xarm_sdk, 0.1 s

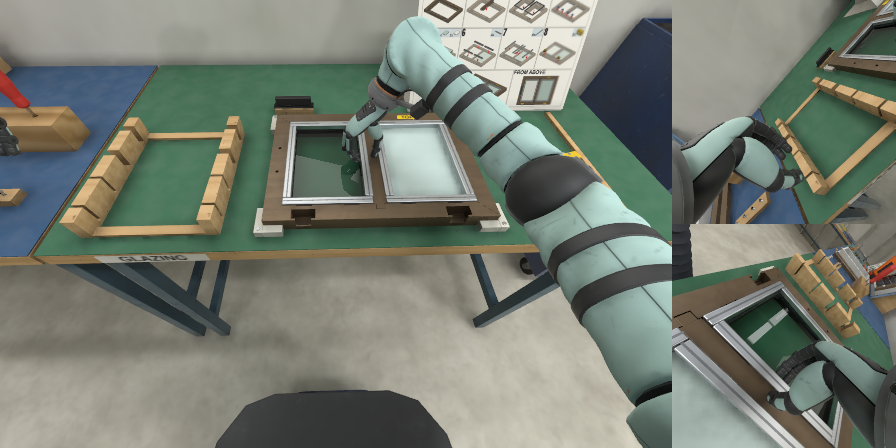R 623 -78 41, -1 -24 -97, -1 97 -24, 20, tips 12 24 104, 17 58 105, 3 58 105. L 443 403 203, 0 0 -100, -100 0 0, 24, tips 13 -21 105, 17 -58 105, 3 -58 105. Base. Camera 184 0 431, 56 -2 -83, -3 -100 1
right.set_servo_cartesian([623.3, -78.4, 40.8, -166.1, -0.6, -179.5])
right.set_gripper_position(216)
right.move_thumb(12.4, 24.5, 103.9)
right.move_index(17.5, 57.6, 105.4)
right.move_middle(2.9, 57.5, 104.9)
left.set_servo_cartesian([443.3, 403.4, 203.1, -180.0, -0.1, -90.1])
left.set_gripper_position(255)
left.move_thumb(12.5, -21.0, 104.5)
left.move_index(17.2, -58.0, 105.3)
left.move_middle(3.4, -57.7, 105.2)
base.move(0.0, 0.0, 0.0)

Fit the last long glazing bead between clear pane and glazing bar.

right.set_servo_cartesian([622.9, -79.6, 49.1, -166.1, -0.6, -179.4])
right.set_gripper_position(206)
right.move_thumb(12.5, 24.1, 104.0)
right.move_index(17.5, 56.2, 105.0)
right.move_middle(3.0, 55.8, 104.5)
left.set_servo_cartesian([443.2, 403.2, 203.2, -180.0, 0.0, -90.1])
left.set_gripper_position(253)
left.move_thumb(12.6, -20.9, 104.5)
left.move_index(17.2, -57.9, 105.3)
left.move_middle(3.4, -58.3, 105.1)
base.move(-0.1, 0.2, 0.0)
